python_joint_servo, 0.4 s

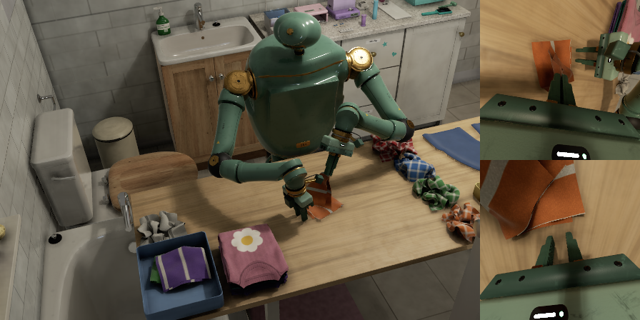R joints 63 30 -52 96 107 -125 -12, 524 -145 14, -1 15 -99, 96 29 3, 24. L joints 63 20 -56 125 86 -115 125, 448 -15 113, 33 -45 -83, 0 -88 48, 2. Torso joints 239. Base. Camera 1690 -587 1243, -77 16 -62, 26 96 -7
right.servo_j([1.105, 0.516, -0.914, 1.677, 1.866, -2.181, -0.203])
right.gripper.move(0.024)
left.servo_j([1.098, 0.341, -0.982, 2.187, 1.503, -2.012, 2.173])
left.gripper.move(0.002)
torso.move(0.239)
base.move(0.000, 0.000, 0.000)

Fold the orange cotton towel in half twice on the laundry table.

right.servo_j([1.102, 0.516, -0.913, 1.677, 1.859, -2.179, -0.206])
left.servo_j([1.080, 0.360, -1.004, 2.331, 1.394, -2.009, 2.089])
left.gripper.move(0.004)
